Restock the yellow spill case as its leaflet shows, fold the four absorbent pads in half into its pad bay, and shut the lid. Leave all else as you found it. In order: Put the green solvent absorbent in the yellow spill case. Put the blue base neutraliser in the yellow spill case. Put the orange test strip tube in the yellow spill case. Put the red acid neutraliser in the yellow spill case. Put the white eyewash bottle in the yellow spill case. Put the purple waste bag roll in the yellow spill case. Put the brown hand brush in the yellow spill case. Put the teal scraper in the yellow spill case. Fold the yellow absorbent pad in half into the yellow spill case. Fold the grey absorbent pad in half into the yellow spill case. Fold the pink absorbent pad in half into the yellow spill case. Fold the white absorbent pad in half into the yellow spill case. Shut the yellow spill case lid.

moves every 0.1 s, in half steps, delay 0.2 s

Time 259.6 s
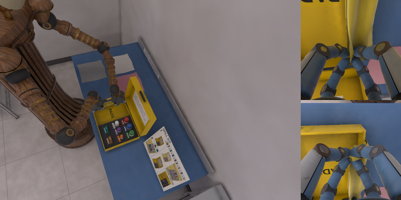C560 R426877435498599513537489592009t500486676i513499676m499515676r486499676e407765333 L474876455510598519408502538014t500518676i515499675m500485675r485500675e432793541

R516518465502500504500t500500503i500501503m501500503r500501503 L514518465e506494444
R516512463t500501502i499501502 L514512463500500500500e505492446
R517506461t500504500i496501500m500495500r504500500 L517506461498500500500e505490448
R515504461498500500500t500505500i494501500m500494500r506500500 L517502461e503490450
R515502461t500505500i494501499m500493499 L517500461e503488452
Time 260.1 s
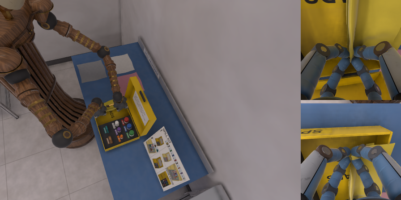C560 R431882425494599515537489592010t500486679i514499679m500516680r485500679e404763329 L479882445507598521407499538014t500518676i515499675m500485675r485500675e435791527

R514502463t500505500i492501499m500492499r507500500e497482490 L517498461496500500500e503486452
R512502467t500507499i490501500m500494498r509500500 L514498467
R510500471498500498500t500508499i489501499m500495497r510500500 L514498471
R508500476t500509499i492501496r505500496 L510500477
R507500482t500508497i487501494m500486494r513499495 L507498484
